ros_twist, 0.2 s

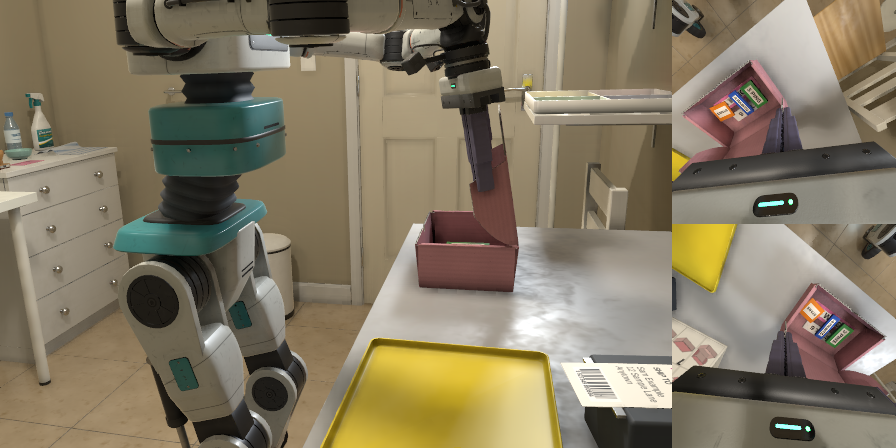R 518 -124 180, 17 -1 -99, -40 92 -7, 2. L 523 120 179, 17 0 -99, 44 90 7, 2. Base. Camera 508 -1043 361, -23 94 -26, 97 23 -4

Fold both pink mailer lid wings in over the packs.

right_twist: {linear: {x: -0.051, y: 0.066, z: -0.030}, angular: {x: 0.27, y: -0.39, z: -1.50}}
right_gripper: {position: 0.000}
left_twist: {linear: {x: -0.055, y: -0.058, z: -0.026}, angular: {x: -0.30, y: -0.40, z: 1.50}}
left_gripper: {position: 0.000}
cmd_vel: {linear: {x: 0.000, y: 0.000}, angular: {z: 0.00}}
